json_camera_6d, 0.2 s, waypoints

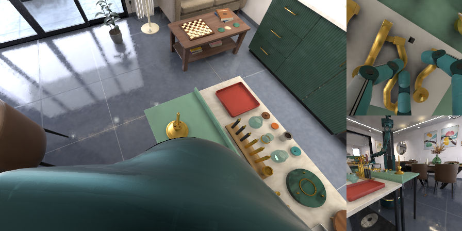R 334 537 724, 32 38 87, 38 79 -48, 24, tips 0 -10 154, 32 18 154, -12 7 153. Base. Camera 1701, 0 -46 -89
{"arm": {"position": [0.334, 0.537, 0.724], "rotation": [0.871, -0.478, -0.108, 0.376, 0.793, -0.480], "gripper": 0.024, "thumb": [0.000, -0.010, 0.154], "index": [0.032, 0.018, 0.154], "middle": [-0.012, 0.007, 0.153]}, "base": [0.000, 0.000, 0.000]}

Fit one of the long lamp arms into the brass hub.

{"arm": {"position": [0.335, 0.540, 0.726], "rotation": [0.873, -0.475, -0.107, 0.373, 0.793, -0.481], "gripper": 0.007, "thumb": [0.000, -0.003, 0.148], "index": [0.032, 0.019, 0.153], "middle": [-0.009, 0.005, 0.153]}, "base": [0.000, 0.000, 0.000]}
